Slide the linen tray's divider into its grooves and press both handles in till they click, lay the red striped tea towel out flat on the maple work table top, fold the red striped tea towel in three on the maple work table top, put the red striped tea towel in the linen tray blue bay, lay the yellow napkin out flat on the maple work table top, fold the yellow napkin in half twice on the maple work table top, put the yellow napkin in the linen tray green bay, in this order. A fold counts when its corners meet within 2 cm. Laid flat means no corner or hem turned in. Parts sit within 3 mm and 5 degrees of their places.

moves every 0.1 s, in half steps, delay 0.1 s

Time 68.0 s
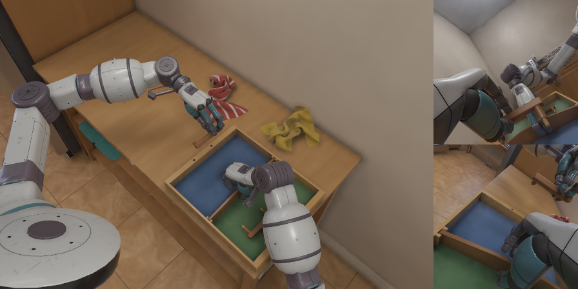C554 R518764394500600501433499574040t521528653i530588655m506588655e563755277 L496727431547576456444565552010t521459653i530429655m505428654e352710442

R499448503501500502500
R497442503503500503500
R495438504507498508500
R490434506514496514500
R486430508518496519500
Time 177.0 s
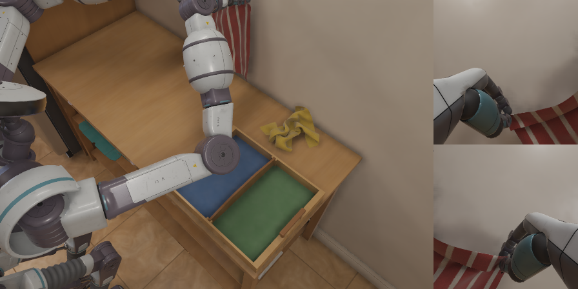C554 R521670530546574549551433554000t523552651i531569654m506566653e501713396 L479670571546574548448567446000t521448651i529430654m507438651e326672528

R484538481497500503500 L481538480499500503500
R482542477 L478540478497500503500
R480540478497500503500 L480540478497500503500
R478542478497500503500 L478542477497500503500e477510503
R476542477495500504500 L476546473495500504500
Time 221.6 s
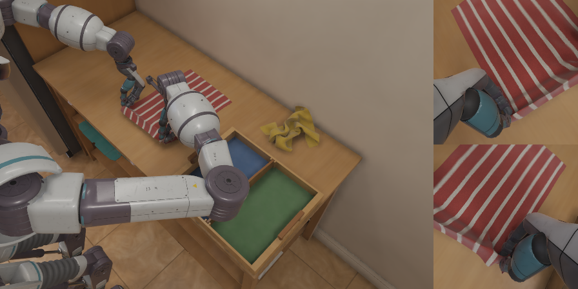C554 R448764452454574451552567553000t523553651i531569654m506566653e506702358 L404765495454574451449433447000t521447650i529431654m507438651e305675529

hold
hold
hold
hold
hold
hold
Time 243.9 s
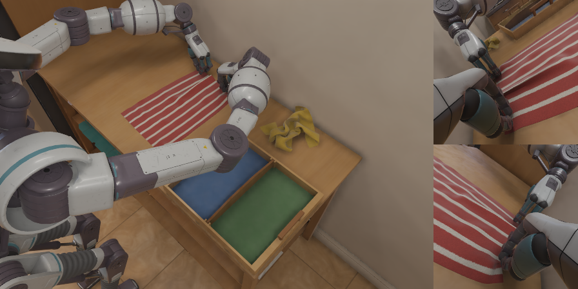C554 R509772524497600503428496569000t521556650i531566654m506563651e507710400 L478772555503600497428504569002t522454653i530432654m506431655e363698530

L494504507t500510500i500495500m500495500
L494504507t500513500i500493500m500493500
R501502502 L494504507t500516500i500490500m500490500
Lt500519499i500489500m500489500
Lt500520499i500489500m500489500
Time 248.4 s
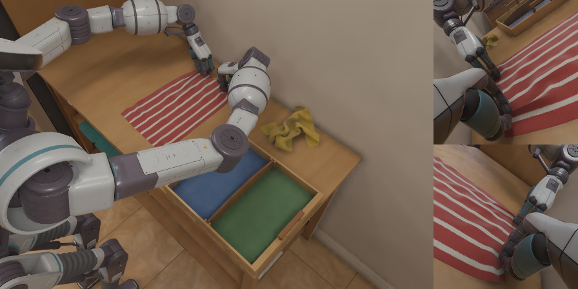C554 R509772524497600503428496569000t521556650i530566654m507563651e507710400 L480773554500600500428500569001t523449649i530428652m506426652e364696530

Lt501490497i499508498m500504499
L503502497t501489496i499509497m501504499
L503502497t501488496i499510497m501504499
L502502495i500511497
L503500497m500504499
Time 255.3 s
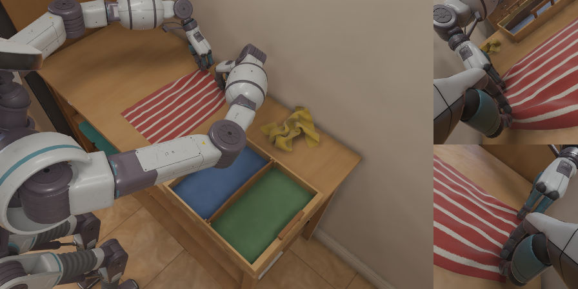C554 R507773526500600500428500569004t522548650i529571652m506574652e505709403 L480764551503600503428500569000t523448651i530428654m506431653e360691532

R497502503t501512496i500492498m500495499
Rt502515495i500490497m500495499
R497502503t502518492i500488495m500494498e501492502
Rt502520492i499487495
R495502504t502520492i499486495m500495498
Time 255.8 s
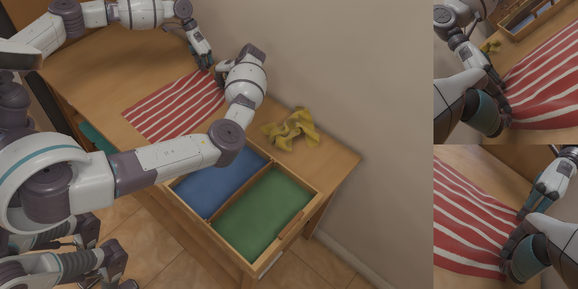C554 R506773527500600500428500569000t523551650i530570653m506570652e505708404 L480764551503600503428500569000t523448651i530428654m506431653e360691532

Rm500495498
R497502503t502521491i500484494m500494498
hold
Rt503522491
hold
Ri499484494m500494498
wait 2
Rt503523490i500483493m501494497
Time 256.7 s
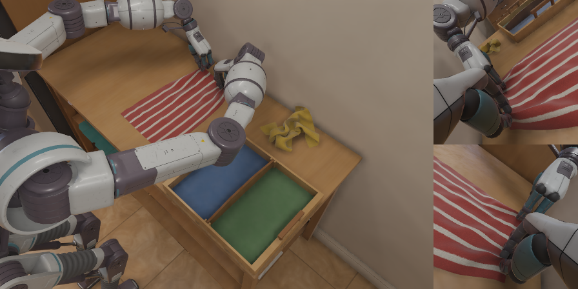C554 R506773528500600500428500569000t522550651i530570653m506568653e505708404 L480764551503600503428500569000t523448651i530428654m506431653e360691532

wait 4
R499498498 L500500500502500499500
R499492498501500497500
R499482496503500497500 L498498501502500499500
R499472496505500496500 L497494499501500497500
R498468494507500495500 L497494497
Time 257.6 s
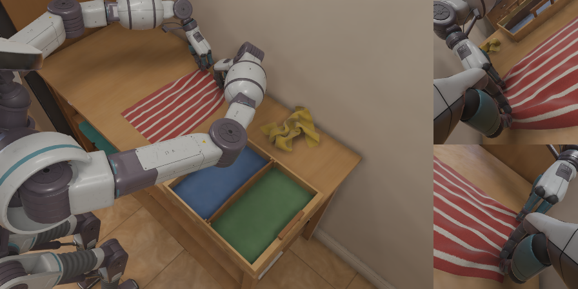C554 R506770527501600501428500569000t522550651i530570653m506568653e506708403 L480763552504600505428500569000t523448651i530428654m506431653e359691533

R495466493506500493500 L497494497503500497500
R494466490506500493500 L496492495505500496500
R491462488508500493500 L491484493507500495500
R487460484512500491500 L483474485510500492500
R482454477514500488500e532480444 L477464481512500487500e439476514
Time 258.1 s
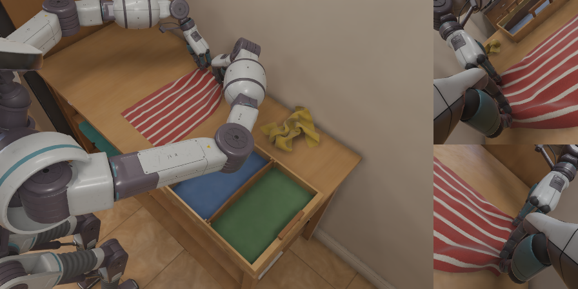C554 R504761525509599508428500569000t522550651i530570653m506568653e512704394 L478760550508599510427499569000t523448651i530428654m506431653e352689534

R477454470517500484500 L474456474515500483500
R474452467519500484500 L471452471517500483500
R471460464519500484500 L468458468519502482500
R467466461517500484500 L466464468519502482500
R465472460517500483500e522484437 L464472465519500482500e423480503
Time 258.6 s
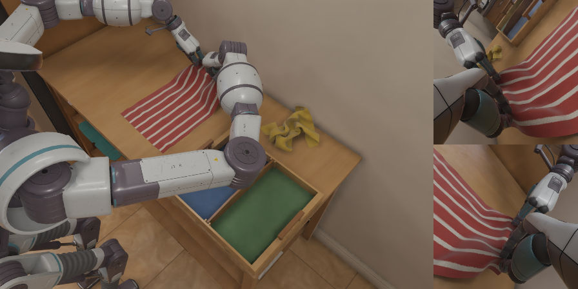C554 R499750518522595522428500569000t522551651i530570653m506568653e518700381 L472750544521595523428500569000t523448651i530428654m506431653e337684537

R465474460519498482500 L462474464519500482500
R462478459519498484500 L461476462519500482500
R459482458519500484500 L458482461519500482500
R459488456520500481500 L458488459519500482500e428490492
R459494456520500481500 L457494457519502482500
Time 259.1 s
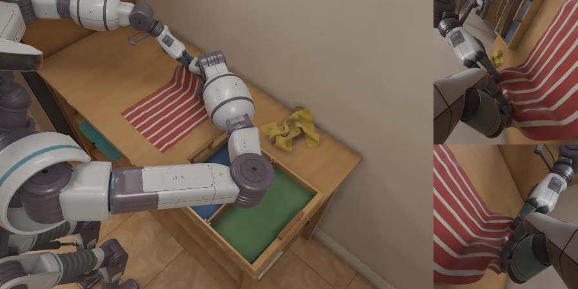C554 R489744508538584539428500569000t522551651i530570653m506568653e523699363 L462743534537584540427499569000t523448651i530428654m506431653e314680536

R458502454519500482500e502516452 L458500454517502483500
R459506456517500484500 L458508454515500483500
R459516456514500486500 L459516456516500485500
R459524458513500488500 L461526457514500488500
R463526461513500488500 L465526460513500488500
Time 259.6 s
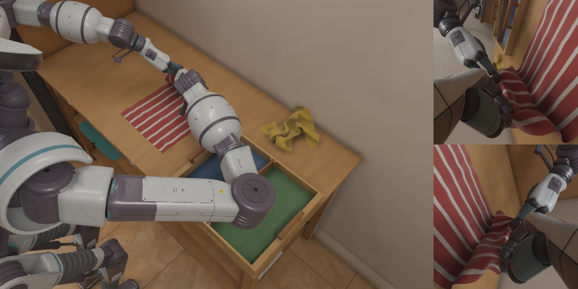C554 R479745497548572550428500569000t522551651i530570653m506568653e522706352 L452745524548572551427500569000t523448651i530428654m506431653e299684533

R466528464513500488500 L464528465511500489500
R468530468511500489500 L468528468511500489500
R471530471509500490500 L471530471509500490500
R472532473509500490500 L476530473509502490500
R475532476508500493500 L480530476508502493500
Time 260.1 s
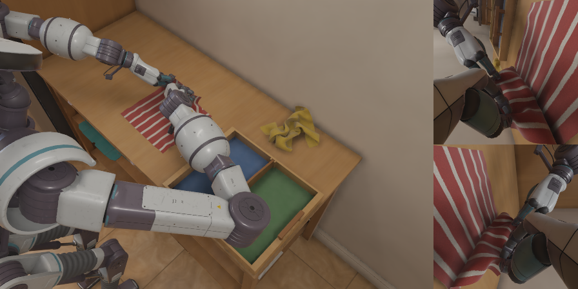C554 R471752490554562556428500569000t522551651i530570653m506568653e519717344 L445752516554562556428500569000t523448651i530428654m506431653e290693529

R482526481507500495500 L484524481507500495500
R489514489505500496500 L488516487505500496500
R495506493 L493510494
L497504499
hold
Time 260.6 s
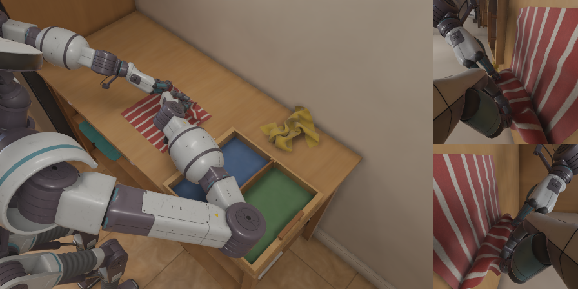C554 R468756487556559558428500569000t522551651i530570653m506568653e517722341 L442755513556559558428500569000t523448651i530428654m506431653e287697527

hold
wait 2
R504494505498500501500 L502494506
R510486509496500501500e511476511 L508486510497500503500
R518472519495500504500 L516474519494500507500
R523464525492500507500 L524466527492500507500e529456519
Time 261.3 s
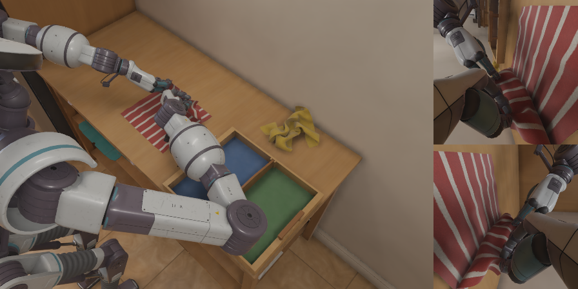C554 R470754488556560558428500569000t522551651i530570653m506568653e518720342 L443754514555560558428500569000t523448651i530428654m506431653e287696527

R527460530491500510500 L530462531492500507500
R530464531489500511500 L532462532491500510500
R533468534489500511500 L536466535489500511500
R537474539489500511500 L537474539489498511500
R540482540489500511500e509454533 L540484540489498511500
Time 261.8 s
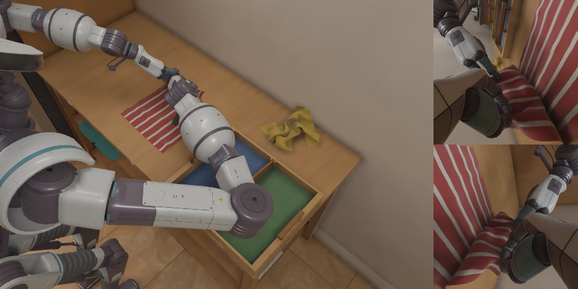C554 R477746495550569552428500569000t522551651i530570653m506568653e522709349 L451745522551568553428500569000t523448651i530428654m506431653e296685532

R542490541489500511500 L541492542487500512500
R542498541489500511500 L542500546487500512500
R541510542487500512500 L540508546487500512500
R538520541489500511500 L538516541489500511500e551490510
R531528535492500507500 L533524534492500507500
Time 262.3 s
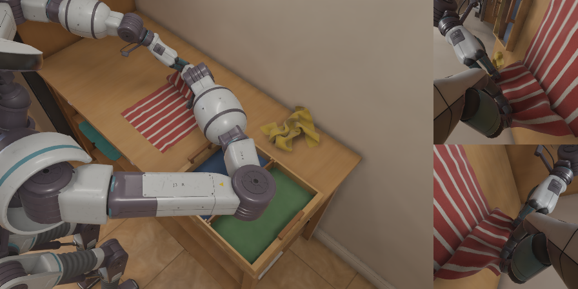C554 R487745506543578545428500569000t522551651i530570653m506568653e523701358 L461745533543578545428500569000t523448651i530428654m506431653e309679535

R518530519 L518530519
R500526500502500499500 L501528504502500499500
R483514479506500493500 L481516484506500493500
R468504463509500490500 L468506468509498490500
R459500456513500488500 L459504456513498488500e449510490
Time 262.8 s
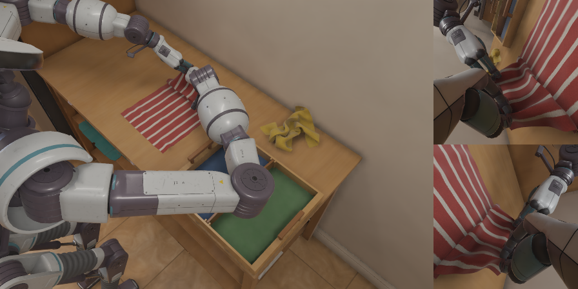C554 R488751507543578545428500569000t522551651i530570653m506568653e522702360 L462751534543578545428500569000t523448651i530428654m506431653e313681536

R458506454513500488500 L458506454513500488500
R461510457513500488500 L459512456513502488500
R466514464511500489500 L460516460511500489500
R474512474508500493500 L471512471508500493500
R480508482507500495500 L481506480506500493500
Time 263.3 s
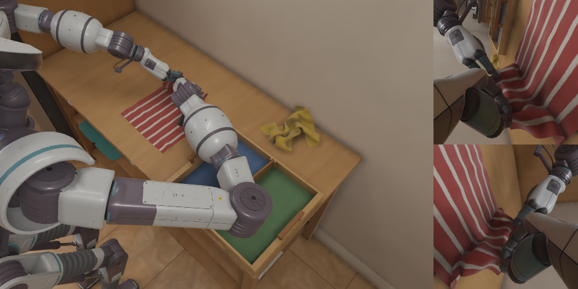C554 R479753497550569552428500569000t522551651i530570653m506568653e521710351 L452753524550569553427500569000t523448651i530428654m506431653e300687533

Re500506494
hold
hold
hold
hold
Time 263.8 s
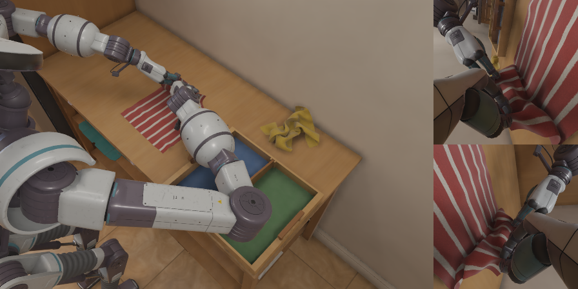C554 R477753496551567554428500569000t522551651i530570653m506568653e521713349 L451753522551567554428500569000t523448651i530428654m506431653e297690532

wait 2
R503494503 L501494504
R507486506 L505484507
R512472513 L512470513
R517462517 L517460517e516468507
R522454523498500501500 L523456525499500503500
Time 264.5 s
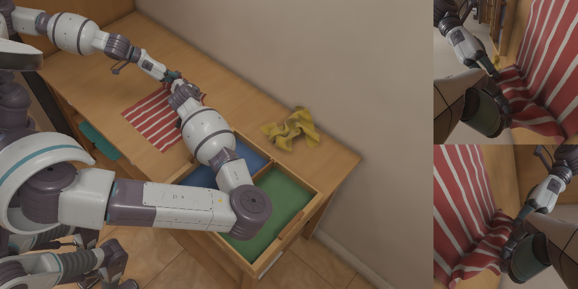C554 R478751497551567554428500569000t522551651i530570653m506568653e521711349 L452750523551567554428500569000t523448651i530428654m506431653e298688532

R526458526496500501500 L526458528497500503500
R529466536493500505500 L531470535494500507500
R533476540492500507500 L535478540492500507500
R539488543491500510500 L539490545490500508500
R541504542491500510500 L539504545489500511500
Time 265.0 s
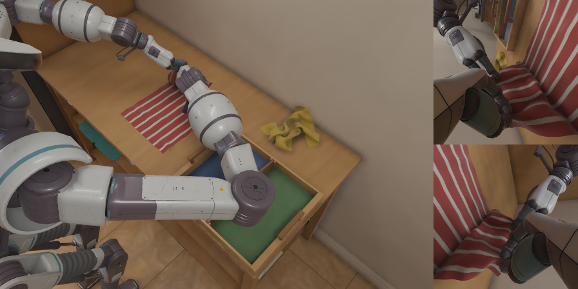C554 R485741504549570551428500569000t522551651i530570653m506568653e523702356 L459741531549570551428500569000t523448651i530428654m506431653e305679534

R540516540491500510500 L540516540489500511500
R540528536490502508500 L536526537490500508500e551498508
R531536529492502507500e498496527 L528536532494498507500
R522540522495500504500 L519538525497498503500
R505536507500500500500 L505536507502500499500
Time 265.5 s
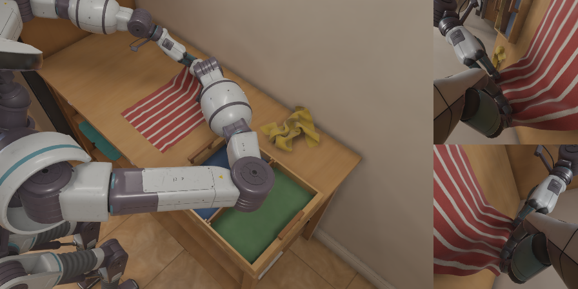C554 R494747514543578545428500569000t522551651i530570653m506568653e522699365 L469747541543578545428500569000t523448651i530428654m506431653e319678537

R490530491505500496500 L490528491505500496500
R474516474510500492500 L474518474510500492500
R464506463513500488500 L463506461513500488500
R459502456512500487500 L460502454513500488500e447516491
R459500456513500488500 L461496457511500489500
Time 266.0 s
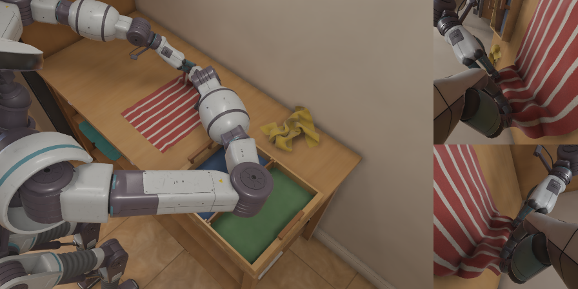C554 R490752510547573549428500569000t522551651i530570653m506568653e522706359 L464752536547573550428500569000t523448651i530428654m506431653e311682535

R470498467510500492500 L472500468509500490500
R480502478507500495500 L481502480506500493500
R490500491503500497500 L492502490
hold
R500500500
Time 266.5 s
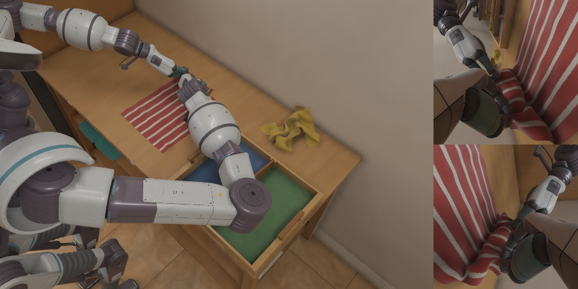C554 R484752503551567554428500569000t522551651i530570653m506568653e521710354 L459752530551567554428500569000t523448651i530428654m506431653e305686534

hold
hold
hold
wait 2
R497502497502500499500 L495500498502500499500
R492504490503500497500 L488502492503500497500
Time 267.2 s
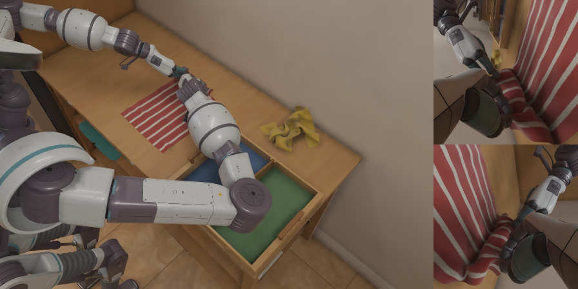C554 R484752504551567554428500569000t522551651i530570653m506568653e521710354 L459752530551567554428500569000t523448651i530428654m506431653e305686534

R484508481504500494500 L481508484505500496500
R478512472506500493500 L475512476506500493500
R475516469508500493500 L471516471510500492500
R472518468510500492500 L470518467510500492500
R470518469510500492500 L468518470508500493500
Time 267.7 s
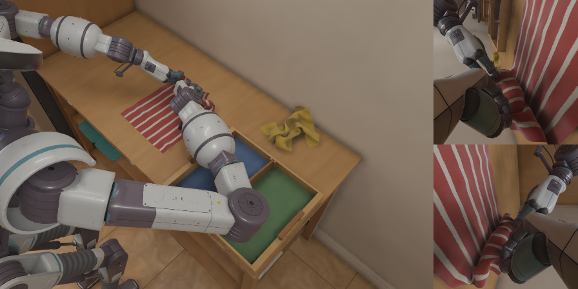C554 R480754498554562557428500569000t522551651i530570653m506568653e520715349 L453754525554562557428500569000t523448651i530428654m506431653e299692532

R470520469508500493500e487532473 L471518471508500493500
R473522470508500493500 L473520470508500493500
R474520474506500493500 L476518473508500493500
R480516478505502496500 L481514480
R486508486503502497500 L486510486503500497500
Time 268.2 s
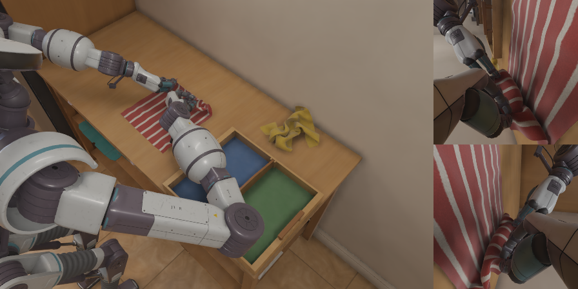C554 R473759491558555561427500569000t522551651i530570653m506568653e516724342 L447758518558554561428500569000t523448651i530428654m506431653e290701527

R495504493503500497500
R497502499 L497502499
hold
hold
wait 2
R499502496 L497502497502500499500
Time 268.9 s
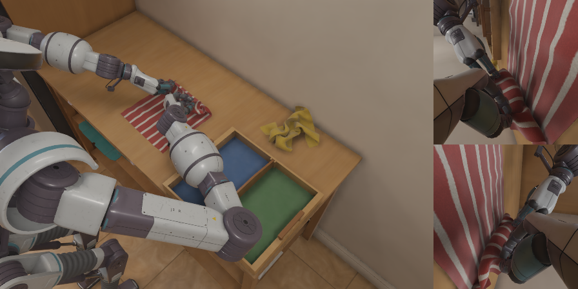C554 R472760490559553561428500569000t522551651i530570653m506568653e515727340 L446759517558553561428500569000t523448651i530428654m506431653e288703526

R498504494 L494506496
R496506489501500497500 L491510493503500497500
R494508485505500496500 L488510492505500496500
R491510482505500496500 L485512489505500496500
R490512480505500496500 L483510490505500496500
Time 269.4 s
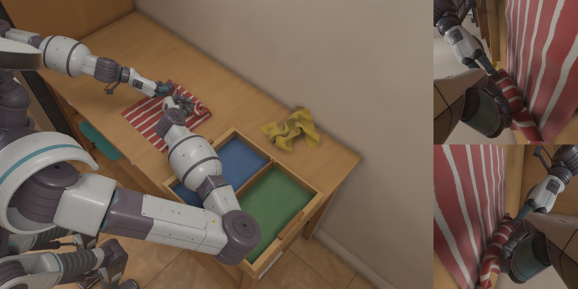C554 R470761487559551563427500569000t522551651i530570653m506568653e514728338 L444761516560551562428500569000t523448651i530428654m506431653e286705524

R491512482505502496500 L484512487505500496500
R491516482505502496500 L486514486505500496500
R491514484 L487514488503498497500
R490512487503500497500 L487512490503498497500
R492510490 L488510492
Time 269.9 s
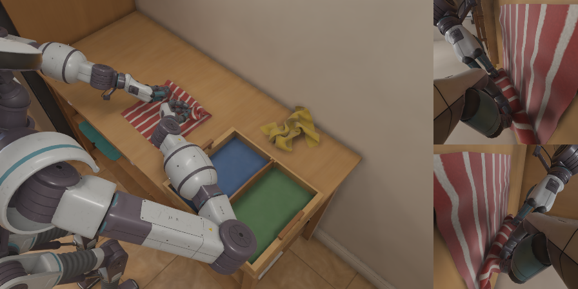C554 R468764484561547564428499569000t522551651i530570654m506568653e511733334 L440764512561547564428500569000t523448651i530428654m506430653e282709521

R494508491501500497500 L491506495
L495502498502500499500
hold
L499502503
hold
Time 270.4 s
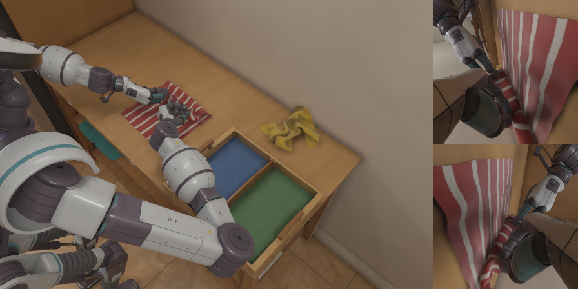C554 R467765482561545565427500569000t522551651i530570654m506568653e510734332 L439765511562545565428500569000t523448651i530428654m506430653e280711520

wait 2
Rt502520492i500485494m500496498 Lt501487495i500512496m500504499
Rt501505498i500497498m500505500 Lt500500499i500502498m500495500
Rt500485502i500512501m500516502 Lt499517502i500489500m500486501
Rt499477502i499518501m500516501 Lt499524503i500484501m500485501
Rt499475502i500519501m500516501 Lt499524502i500483501m500486501
Rt499486501i500510500m500508500 Lt499512501i500492501
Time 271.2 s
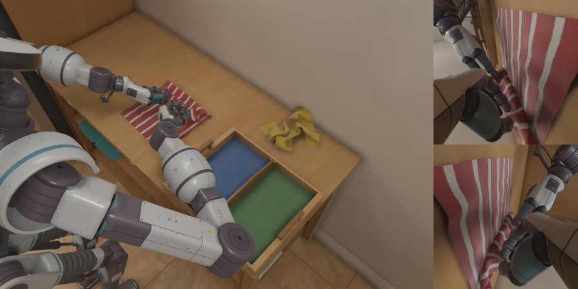C554 R467765482561545564428500569027t522536653i530583654m506583654e510734332 L439765511561545565428500569028t522465653i530416654m506416654e280711520

Rt500496500i500503500 Lt500504500m500497500
hold
Rt500501500i500499500
Ri500499500
R497500499
hold
R497500499 L499500498
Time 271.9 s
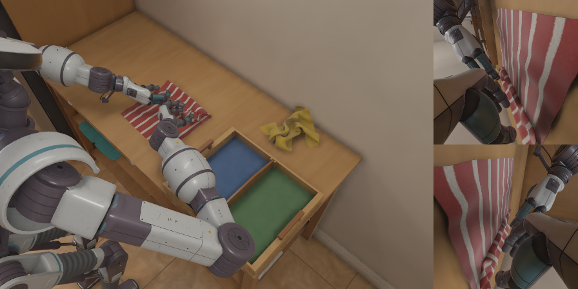C554 R467765482561546564428500569040t521528653i530588654m506589654e510734332 L439765511561545565428500569041t521473653i530412655m506411654e280711520

hold
R499500498 L499500498
R498502494498500501500 L497498497498500501500
R494502491497500503500e506492500 L493498492496500501500
R488500486495500504500 L487498488495500504500
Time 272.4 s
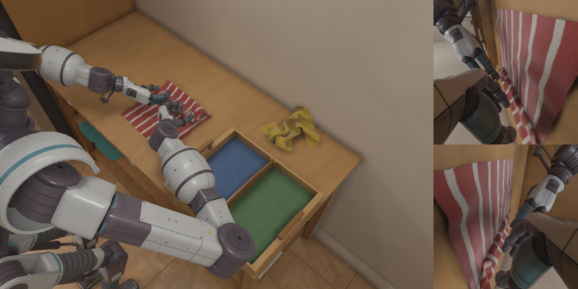C554 R466765482561546564428500569040t521528653i530588654m506589654e510735332 L439765511561546565428500569041t521473653i530412655m506411654e280711520

R484498481493500505500 L481498484494500507500e493476505
R483496479494500507500 L478496483494500507500
R480498478492500507500 L477498481492500507500
R480498476492500507500 L477500479490500508500
R482494477490500508500 L477496481490500508500
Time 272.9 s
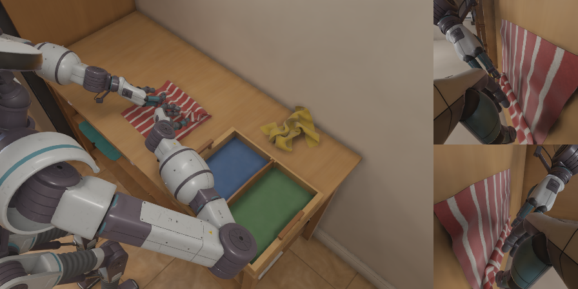C554 R462765476559553562428500569040t521528653i530588654m506589654e511732331 L433765506559552562428500569041t521473653i530412655m506411654e277705520

R482494477489500511500 L477494481489500511500
R484492476487500512500 L478490483487500512500
R484490476487500512500 L481490484487500512500
R487488479487500512500 L483490485489500511500
R492494486491500510500 L485494489491500510500
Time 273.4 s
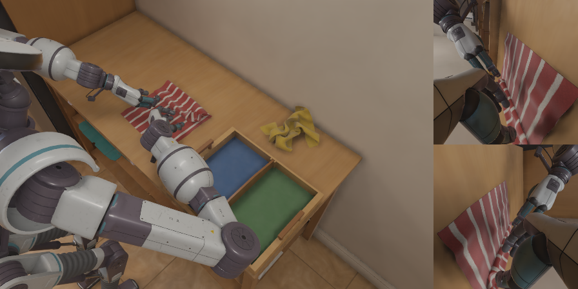C554 R457763470553563556427500569040t521528653i530588654m506589654e514727330 L427763501554563556428500569041t521473653i530412655m506411654e275699521

R495496493494500507500 L490494496494500507500
hold
L499500498
hold
hold
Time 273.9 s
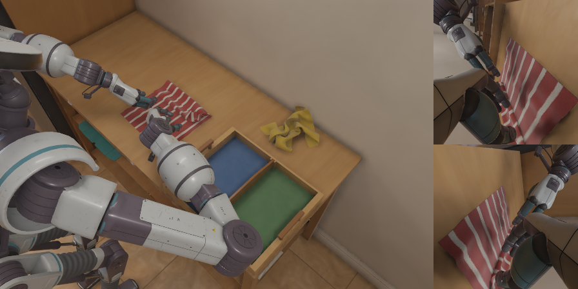C554 R456763469551567554428500569040t521528653i530588654m506589654e514726331 L426763500551567554428499569041t521473653i530412655m506411654e275697521

hold
R502500499 L503500501
R503500501 L503500503 B498500500
R505500502 L506500504 B497501500
R506500504 L506500504 B496501500
R509498505 L509498505 B495502500
R512500508 L511500506 B494502500
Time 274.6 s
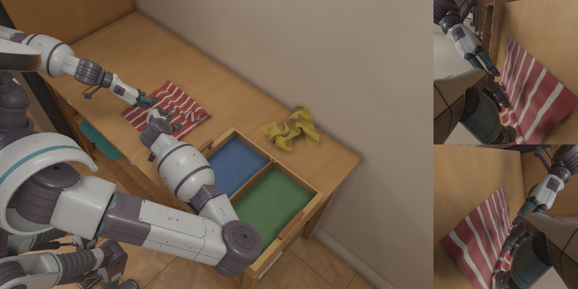C554 R456763468551567554428500569040t521528653i530588654m506589654e514726330 L426763500551567554428499569041t521473653i530412655m506411654e275697521

R516500507 L514500507 B492502500
R516500509 L514500509 B491502500
R519500510 L517498510 B490503500
R517498510e506488504 L519498510 B490504499
R520500513 L520502513 B489504499
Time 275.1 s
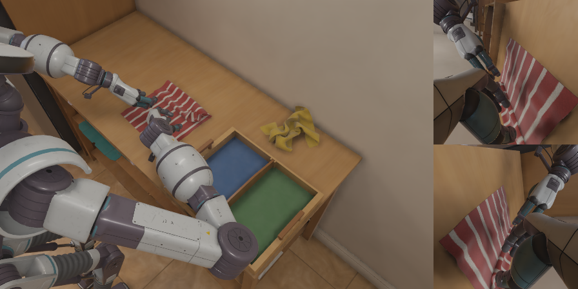C554 R456763468551567554428500569040t521528653i530588654m506589654e511724328 L426762500551567554428499569041t521473653i530412655m506411654e274698520

R523500514 L521502515 B488504500
R525500514 L523500514e522498511 B486504500
R525498514 L524498512 B486504500
R525500514 L527498513 B485504499
R528500517 L527500515 B485504500
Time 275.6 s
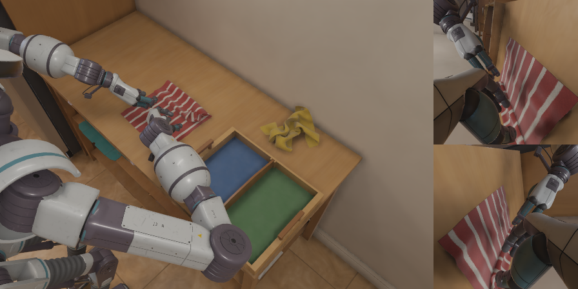C554 R456763468551567554428500569040t521528653i530588654m506589654e505721325 L426762500551567554428499569041t521473653i530412655m506411654e274699519

R528500517 L529500519 B484505500
R529500519 L529500519 B483505500
R529500519 L531498518 B483505499
R531500518 L531500518 B483505499
R533500517 L531500518 B483505500
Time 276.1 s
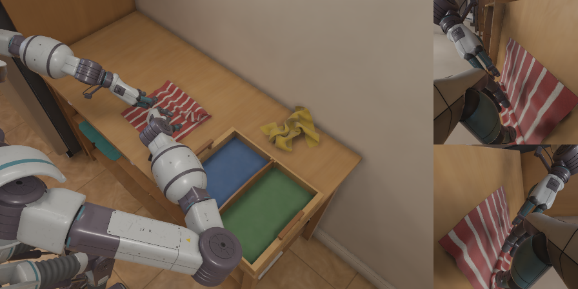C554 R456763469551567554428500569040t521528653i530588654m506589654e500719322 L426763500551567554428500569041t521473653i530412655m506411654e274700518

R533500519e507484508 L531502518 B482505500
R532498520 L532498520 B482505500
R531500518 L531498518 B482506499
R531500518 L531498518 B482506500
R531502518 L531502518 B482505500
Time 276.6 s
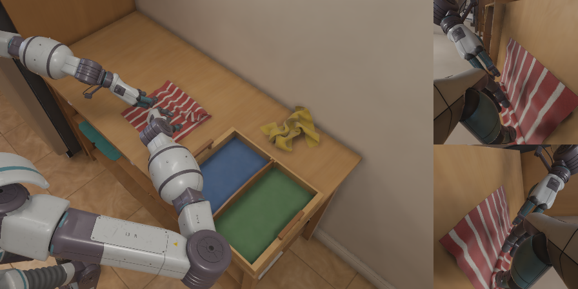C554 R456763468551567554428500569040t521528653i530588654m506589654e492716318 L426762500551567554428499569041t521473653i530412655m506411654e273701515

R531500518 L532500520e529494508 B483505500
R531500518 L531500518 B483505499
R531498518 L531500518 B484505499
R528502517 L527502515 B484504500
R527498515 L526498517 B484504500
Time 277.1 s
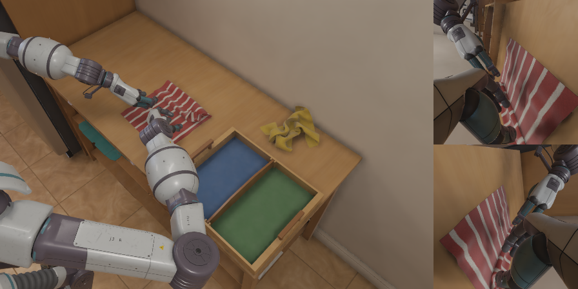C554 R457763468551567553428500569040t521528653i530588654m506589654e487713316 L426763500551567554428499569041t521473653i530412655m506411654e273700513

R527500515 L527498515 B485504500
R523498514 L525500514 B486505499
R523500514 L522500513 B487504500
R522502513 L521502515 B487504500
R520500513 L520500513 B488503500
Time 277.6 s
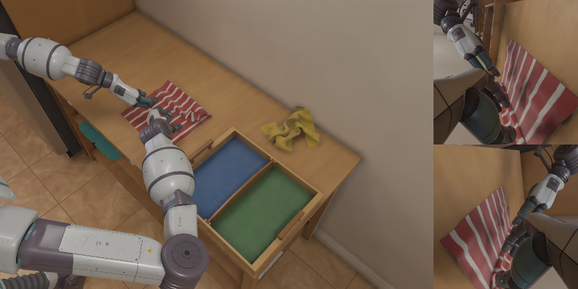C554 R456763468551567553428500569040t521528653i530588654m506589654e480711314 L426763500551567554428500569041t521473653i530412655m506411654e272700510

R519500510 L519500510 B489503499
R517500510 L516500509 B491503500
R516500509 L516500509 B492503500
R514500509 L514500509 B493502500
R511500506 L512502508 B494502500
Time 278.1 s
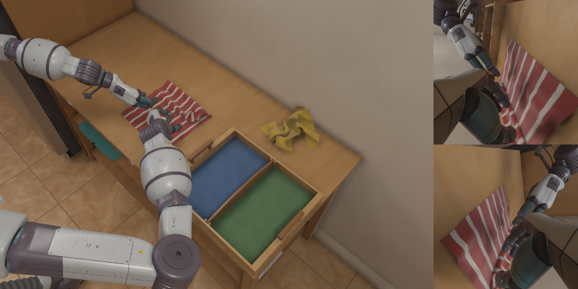C554 R456763468551567554428500569040t521528653i530588654m506589654e477710314 L426762500551567554428499569041t521473653i530412655m506411654e272699509

R510500504 L508500503 B495502500
R508500503 L505500502 B496501500
L503500503 B497500500
R503500501 L503500503
hold
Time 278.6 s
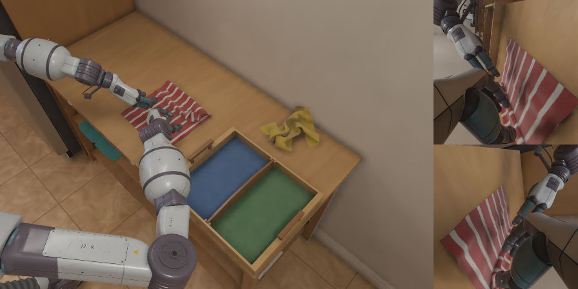C554 R456763468551567553428500569040t521528653i530588654m506589654e475709313 L426763500551567554428500569041t521473653i530412655m506411654e272699508

hold
hold
hold
hold
R502498499500502504500t500501500i500499500m500499500 L501498502496498501500t500497500i500503500m500502500
